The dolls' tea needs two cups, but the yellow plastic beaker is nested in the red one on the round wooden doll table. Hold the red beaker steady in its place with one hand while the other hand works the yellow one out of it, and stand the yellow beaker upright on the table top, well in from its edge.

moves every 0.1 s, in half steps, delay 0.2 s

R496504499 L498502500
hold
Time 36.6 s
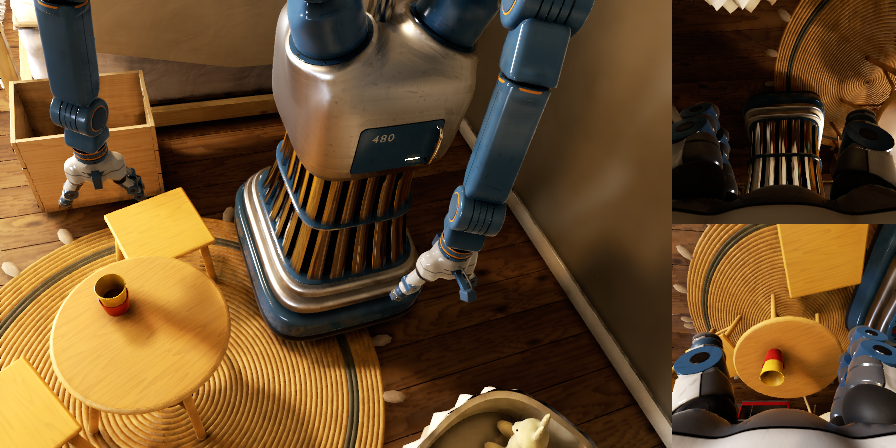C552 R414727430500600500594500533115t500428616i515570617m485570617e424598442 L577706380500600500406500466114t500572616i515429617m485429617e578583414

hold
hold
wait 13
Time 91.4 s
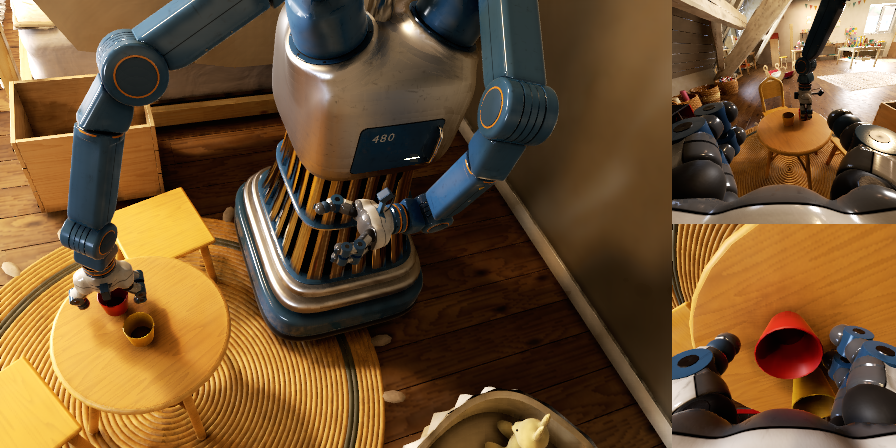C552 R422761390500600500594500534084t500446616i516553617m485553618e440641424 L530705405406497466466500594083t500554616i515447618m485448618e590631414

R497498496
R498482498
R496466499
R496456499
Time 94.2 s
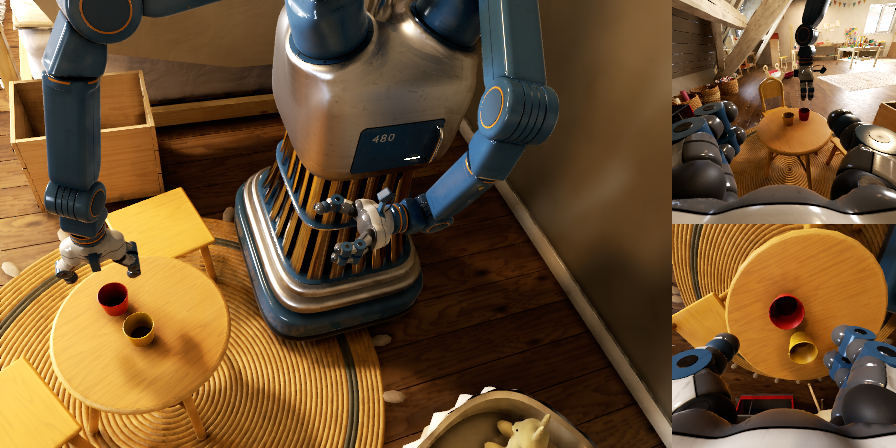C552 R422735390500600500594500534085t500445616i516553617m485553617e433612420 L530705405406497466466500594083t500554616i515447618m485448618e590631414

done
